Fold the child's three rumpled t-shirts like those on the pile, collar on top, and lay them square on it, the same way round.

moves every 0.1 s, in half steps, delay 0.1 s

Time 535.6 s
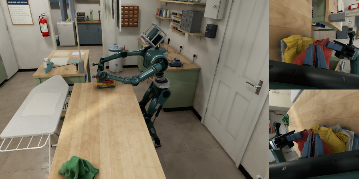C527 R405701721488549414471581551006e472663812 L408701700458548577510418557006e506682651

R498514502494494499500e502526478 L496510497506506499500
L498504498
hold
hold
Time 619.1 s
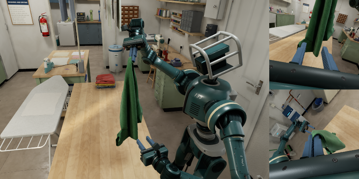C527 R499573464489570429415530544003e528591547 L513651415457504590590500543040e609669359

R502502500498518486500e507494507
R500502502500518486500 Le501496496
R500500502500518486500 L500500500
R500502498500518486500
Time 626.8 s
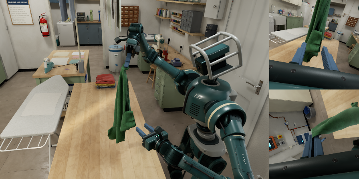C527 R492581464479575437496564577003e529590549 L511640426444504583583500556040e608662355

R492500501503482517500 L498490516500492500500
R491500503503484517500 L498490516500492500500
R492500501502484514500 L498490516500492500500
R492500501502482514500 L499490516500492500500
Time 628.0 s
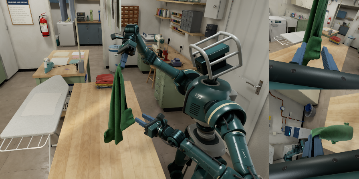C527 R486581465478572434448549570003e527592549 L509635438431504572572500569040e604648351

R492500501504484515500 L502492525500494500500
R492498501502484514500 L501492518500492500500e478526511
R494498501502486512500 L499494516502492500500
R495500503502490510500 L498496512500494500500
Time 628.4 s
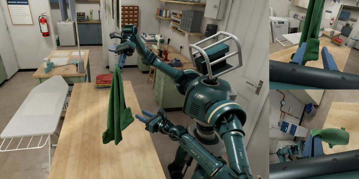C527 R484581466478571433435541564003e527593548 L510633443427504569569500573040e599651353

R496500501501492508500 L499498508500496500500
L499498506
R498500500500498502500
hold
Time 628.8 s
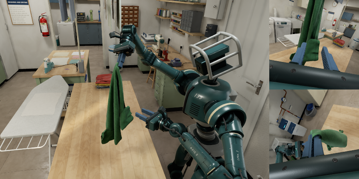C527 R483581466479570432429537560003e526594548 L509632445425504566566500575040e596655354

hold
hold
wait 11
L498500502
L495500503500504500500
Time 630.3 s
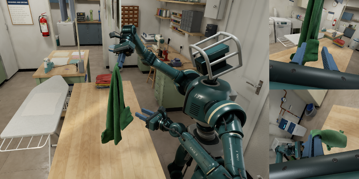C527 R483581466479570432428536560003e526594548 L509632445425504566566500575040e596655355

L493500507500510500500
L491500509500514500500
L488500512500518500500
L485498516500522500500
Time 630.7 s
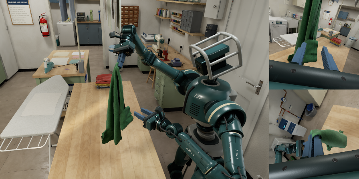C527 R483581466478570432428536560003e526594548 L507632447431504572572500569040e594652354

L483496518498524500500e470492508
L485496520500524500500
L486498522500524500500
L486498522500522500500
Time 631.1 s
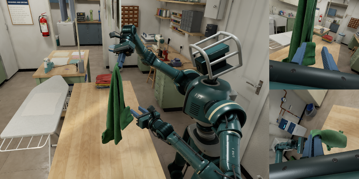C527 R483581466478570432428536560003e526594548 L504632450444504583583500556040e588650356

L486498524500520500500
L486498524500516500500
L486500524500514500500
L486500522500514500500
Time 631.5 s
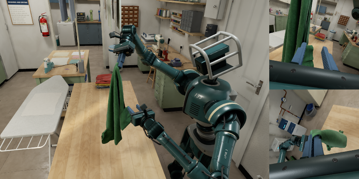C527 R483581466479570432429536560003e526594548 L500631455456504590590500544040e580657362

L488500522500512500500
L490500523500510500500
L489498520500506500500
L483498516
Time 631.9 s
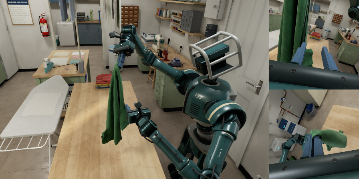C527 R483581466479570432428536560003e526594548 L498631460464504593593500536040e573660367

L478498509
L476500500
L477500494
L481500495
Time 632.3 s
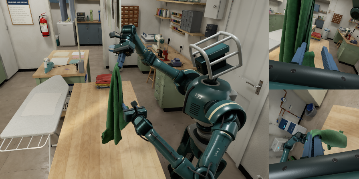C527 R483581466479570432428536560003e526594548 L493631461464504593593500536040e569660370

L486500498e493494503
L492502499
hold
hold
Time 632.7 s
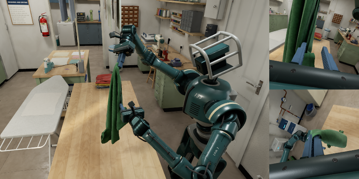C527 R483581466479570432428536560003e526594548 L491631461464504593593500536040e567659371

hold
hold
hold
hold
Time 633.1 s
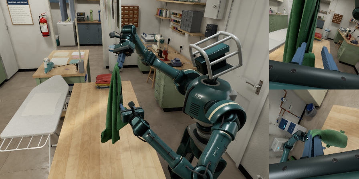C527 R483581466479570432428536560003e526594548 L491631461464504593593500536040e568660371

hold
hold
hold
hold
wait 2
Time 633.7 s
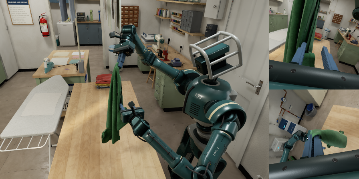C527 R483581466479570432428536560003e526594548 L491631461464504593593500536040e568659371

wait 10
L498498502
L496498501
L493498503
L493500505
L493500509
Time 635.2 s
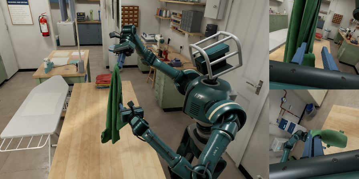C527 R483581466479570432428536560003e526594548 L490631461464504593593500536040e567659372

L492500511
L492500513
L494500515
L496500515
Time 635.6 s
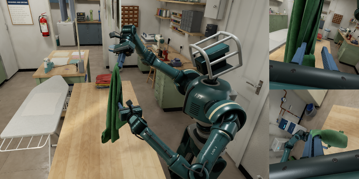C527 R483581466479570432428536560003e526594548 L488631464464504593593500536040e565659373

L498500516
L498498514
L498498512
hold
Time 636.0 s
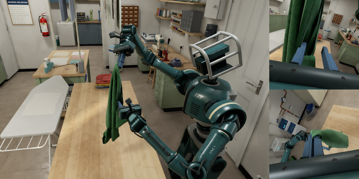C527 R483581466479570432428536560003e526594548 L487630467464504593593500536040e563659375

L502502502
hold
hold
hold
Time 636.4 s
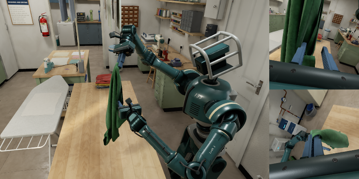C527 R483581466479570432428536560003e526594548 L487631467464504593593500536040e563659375

hold
hold
hold
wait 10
L499500504500508500500
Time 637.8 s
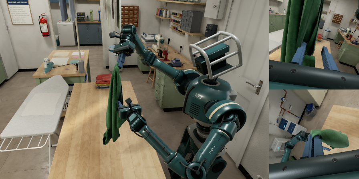C527 R483581466479570432428536560003e526594548 L487631467464504593593500536040e563659375

L499502506500516500500
L498502510500526500500
L498500510500532500500
L500498512500534500500
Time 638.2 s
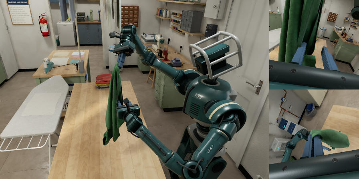C527 R483581466478570432429536560003e526594548 L487631469475504597597500525040e560660380

L500500512500534500500
L500502510500528500500
L501500506500520500500
L501500504500510500500
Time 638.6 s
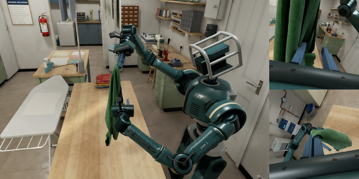C527 R483581466478570432429536560003e526594548 L487631471498504600600500502040e552659389

R502500500
hold
R500500500
hold
